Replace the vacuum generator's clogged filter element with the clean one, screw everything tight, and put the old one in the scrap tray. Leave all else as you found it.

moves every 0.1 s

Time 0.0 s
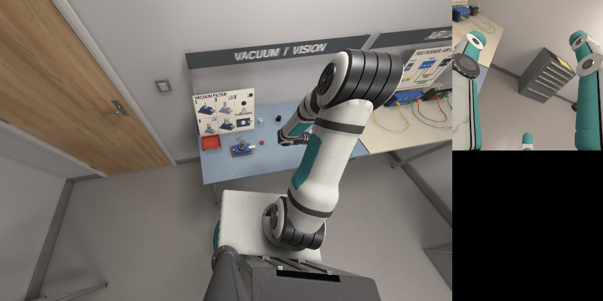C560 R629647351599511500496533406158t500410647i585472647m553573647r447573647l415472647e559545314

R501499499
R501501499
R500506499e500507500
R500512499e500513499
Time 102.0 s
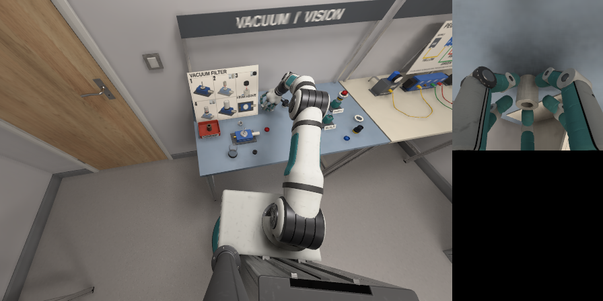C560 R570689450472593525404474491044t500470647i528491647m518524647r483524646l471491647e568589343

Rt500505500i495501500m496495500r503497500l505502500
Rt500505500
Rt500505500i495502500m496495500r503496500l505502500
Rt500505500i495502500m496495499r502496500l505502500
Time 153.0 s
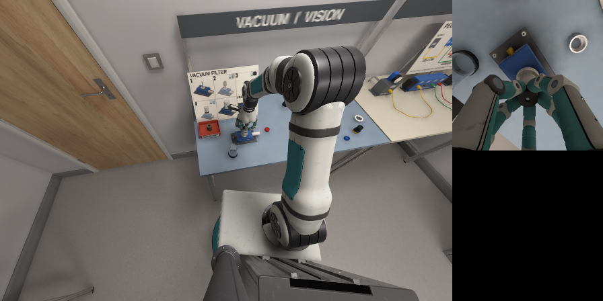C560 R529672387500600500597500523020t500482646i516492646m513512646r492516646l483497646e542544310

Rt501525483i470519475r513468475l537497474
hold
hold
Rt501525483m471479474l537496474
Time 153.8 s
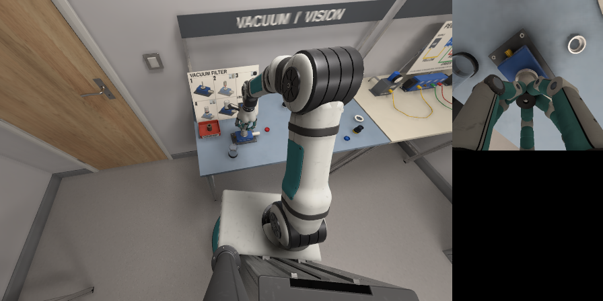C560 R529672388500600499598500518019t500484645i513494645m509514645r487516647l492482643e542544310

R503499495500509500500
R503499495
Rt501522485i477516479r519466472
R503499495500502500500
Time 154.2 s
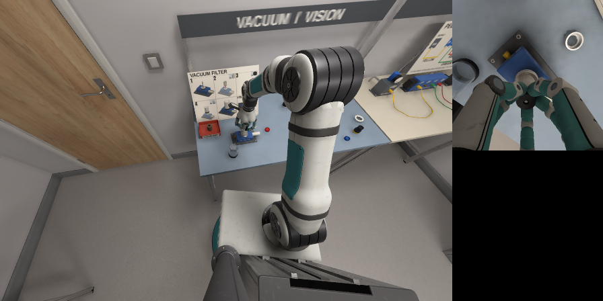C560 R529672388500600500599500511020t500485645i513496645m509514645r487517647l492484644e542544310

hold
hold
R501499499500500500500t501521486i478515480r519465471
Rl524524476
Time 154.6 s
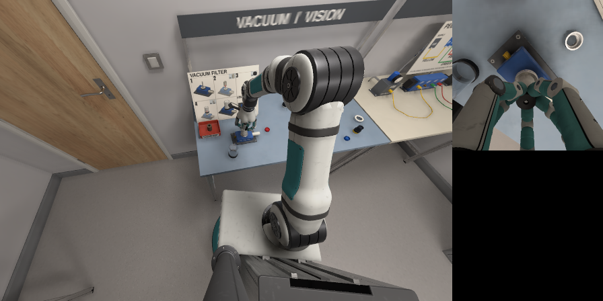C560 R528672388500600500599500511020t500485645i512496644m509514645r486517647l491484644e542544310

hold
R502499498i479515482l525525476
R501499499500500500500
hold
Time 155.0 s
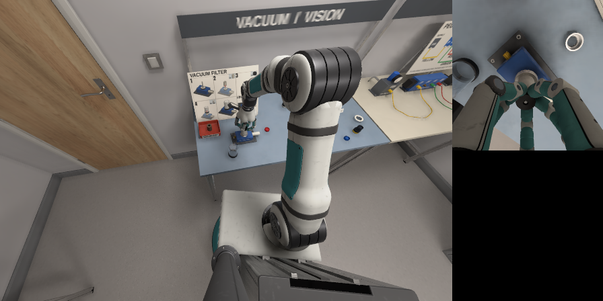C560 R528672388500600499599500512020t500485645i512497644m508515645r486518647l491484644e542544311

Rl524525476
Rl523525476
R501499499500500500500t500519487i480513484r521465470
Ri481513484r522464469l523525477
Rt500521485i482512485l522525477
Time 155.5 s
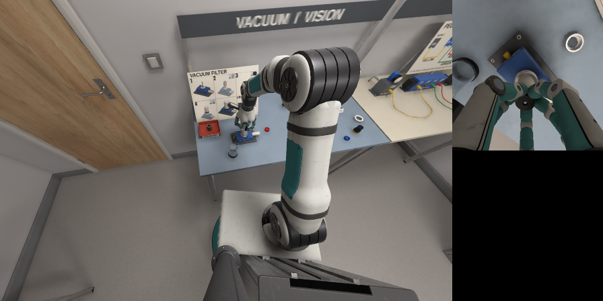C560 R528672389500600499599500513020t500486644i511498644m507515645r485518647l490485644e542545311

Rt500520485i483512486
Rt500518487i483508488m481477478r521467473l521521479
R502499496t500508494i493505495m489489491r510483490l507510493
R504498494501503501500t500499500i500501500m499500500r500499500l495501501
R504499493t500499500i500501500m500501500r499500500l494501501
R504499494500500501500t500499499i500501499r499501500l495501501
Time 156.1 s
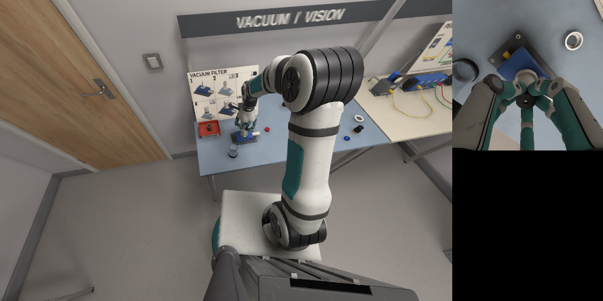C560 R528672388500600500599500511023t500483645i514495646m510516647r485518647l486484644e542544310

Ri499502498m498501499r498501500l497501500
R502499496500499500500t500499499i499502498m498502499r498502500l498499500
R502494497t500496500i504501498m501505499r497504500l494499501
R502488497499501500500t500490501i510498499m505508499r497506500l490502502
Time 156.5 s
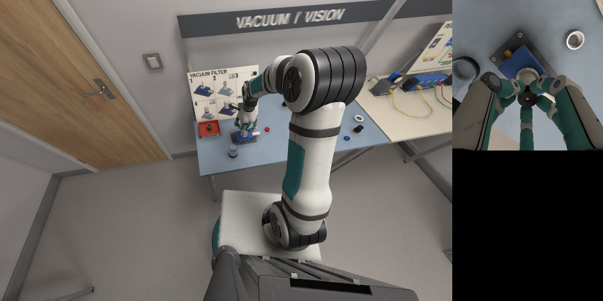C560 R529671387500600500599500513029t500480645i518495646m510519646r483520647l482484645e542543309

R500482496500499500500t500484501i515496499m509510499r496508499l486504502
R497480493500496500500t500486501i517494500m510509500r495509499l486503501
R494485488500490500500t500488501i514494502m509508501r494510500l487501501
R491493484500485500500t500490501i511495502m508508501r494510500l488499500
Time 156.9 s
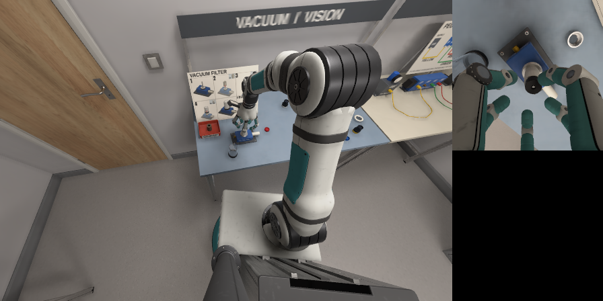C560 R527664385500600500598500519056t500464646i535490645m520529646r478530647l466488646e542540305

R491498482500483500500r496506500
R491498482501483500500r498502500
R491498482501483500500t500499500
R491498482500482500500
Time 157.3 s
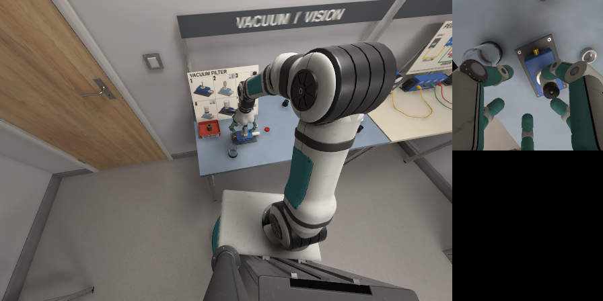C560 R523663377500600501590500544070t500457647i541487647m525535646r474535647l459487646e541537299

R490499482500482500500l501500500
R490499482500482500500
R491501482500483500500
R492503483500483501500
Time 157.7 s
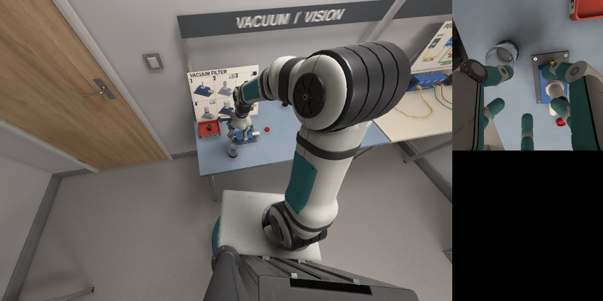C560 R518664370500600501575499566070t500457647i541487647m525535646r474535647l459487646e540535295

R492505484500483501500
R492506484499482500500
R492506485499484500500
R493506486500486500500
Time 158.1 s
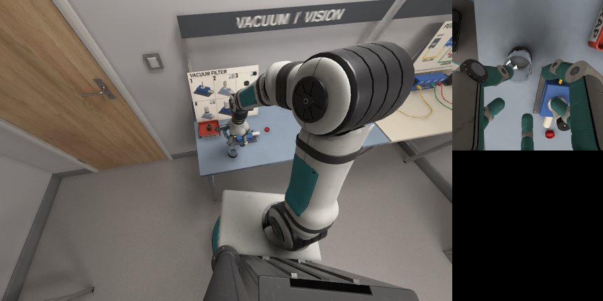C560 R514667364500600500556500583070t500457647i541487647m525535646r474535647l459487646e539535293

R494504488500487500500
R496503490500489500500
R497503492500492500500
R498502493500494500500
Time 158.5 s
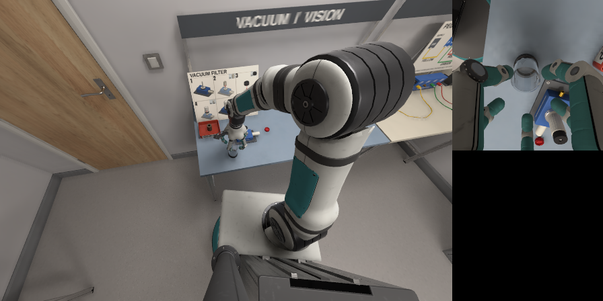C560 R512669360500600500541500591070t500457647i541487647m525535646r474535647l459487646e538534292

R499501495500496501500
hold
hold
R501505500t500501500i499500500r501499500
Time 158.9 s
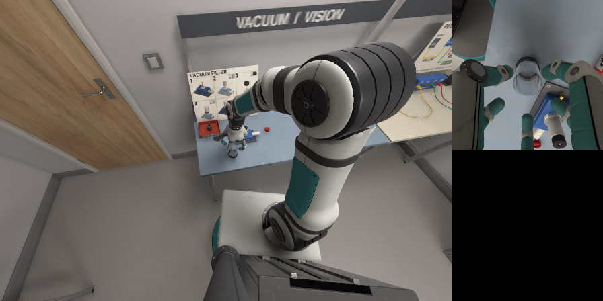C560 R511669359499600500538500593070t500457647i541487647m525535646r474535647l459487646e538534291

R501511499
R500517499t500506499i491503498m495493498r506493498l508502498
R500520499t500501500i499501500m500499500r501499500l501500500
R500520498t500502500i497501500m499498500r502497500l503501500
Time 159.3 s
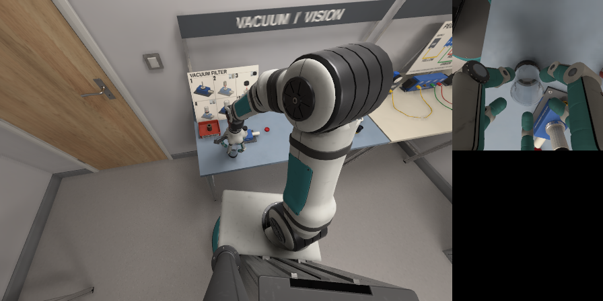C560 R511676359499600500538500592061t500461646i536488646m523531645r478531646l463488646e536537296

R501517498i502499501m501501501r499502501l499500501
R501514499
R501510499
R500505499
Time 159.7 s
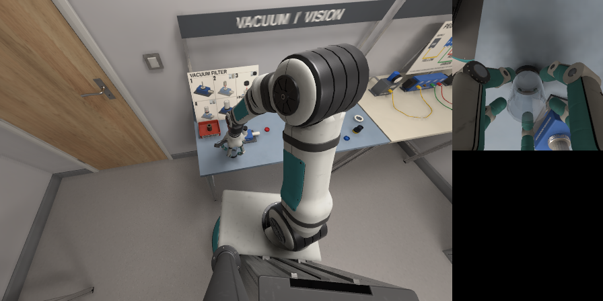C560 R511683358499600500538500592063t500461646i538488647m524532646r477532647l462488646e535539301

Rt500499500
hold
hold
Rt500503500i497501500m498498500r502497500l503501500
Rt500505500i495502500m497496500r503495500l505501500
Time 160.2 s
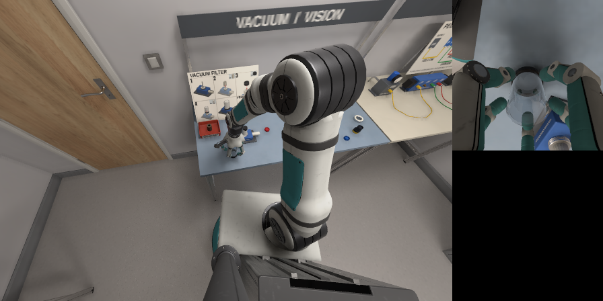C560 R511683358499600500538500592062t500461646i537488647m523532646r477531647l463488646e534539301

hold
Rt500504500i495502500m497496500r503495500l505501500
Rt500504500i495502500m497496500r503496500l504502500
Rt500504500i495502500r503496500l504502500
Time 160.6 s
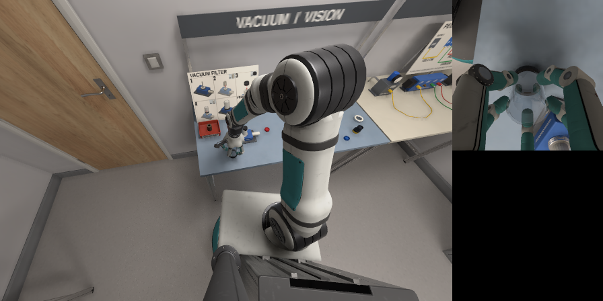C560 R511683358499600500538500592050t500467646i531490647m520527646r481526647l469490647e534539301

Rt500504500i495502500m497496500r504495500l504502500
Rt500504500i499500500m497496500r501499499l500501500
Rt500502500m500501500
Rt500506497i489504495m494492496r507490495l511504496
Rt500513494i479507490m488483491r514481490l522507490
Rt500519490i472509484m484477485r518475484l528509485
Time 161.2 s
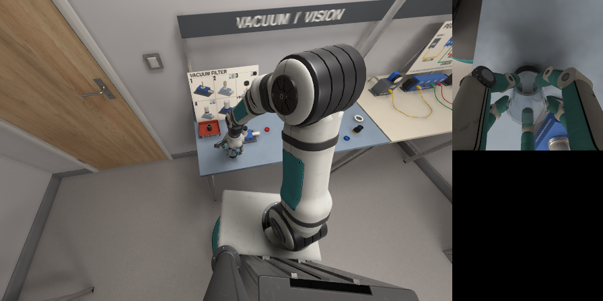C560 R511683358499600500538500592045t500470646i529491646m518525646r482525647l471490646e534539301

R501495499t500518491i473509485m484478486r517476485
R501488499
R501479499500498500500t500517492i474510486
R501471499500494500500
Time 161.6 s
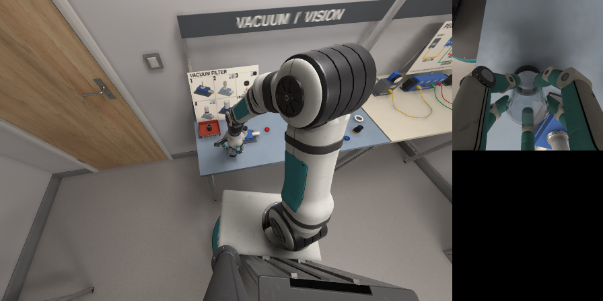C560 R511679358499600500537500593043t500471646i528490646m518524646r483525646l471490646e536537298

R502466501500490500500
R505464505500486500500
R509463512500483500500
R514463520500482500500
